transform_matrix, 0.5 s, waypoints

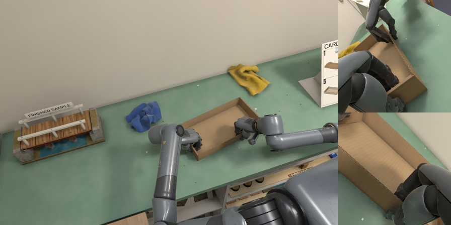R 473 -19 21, 1 1 -100, 98 20 2, 0, tips 17 39 123, 24 52 125, 6 51 123, -13 49 120. L 500 199 30, 1 -13 -99, -7 99 -13, 8, tips 17 -35 122, 25 -60 124, 6 -60 124, -14 -59 120. Camera -50 464 1027, 60 -19 -77, -38 -92 -7
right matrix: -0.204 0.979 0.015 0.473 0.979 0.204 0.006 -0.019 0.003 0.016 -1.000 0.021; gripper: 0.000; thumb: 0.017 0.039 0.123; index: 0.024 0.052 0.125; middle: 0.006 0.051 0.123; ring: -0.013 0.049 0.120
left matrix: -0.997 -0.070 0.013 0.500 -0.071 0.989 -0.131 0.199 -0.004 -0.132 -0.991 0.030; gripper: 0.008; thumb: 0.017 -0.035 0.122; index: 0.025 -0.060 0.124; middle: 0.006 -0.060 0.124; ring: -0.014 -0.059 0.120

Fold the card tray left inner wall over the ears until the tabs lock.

right matrix: -0.203 0.979 -0.002 0.473 0.979 0.203 -0.002 -0.020 -0.002 -0.002 -1.000 0.009; thumb: 0.022 0.076 0.102; index: 0.022 0.026 0.112; middle: 0.006 0.044 0.119; ring: -0.013 0.045 0.119
left matrix: -0.997 -0.070 0.014 0.502 -0.072 0.984 -0.165 0.204 -0.002 -0.165 -0.986 0.022; gripper: 0.000; thumb: 0.021 -0.066 0.108; index: 0.023 -0.038 0.114; middle: 0.006 -0.049 0.119; ring: -0.014 -0.054 0.119
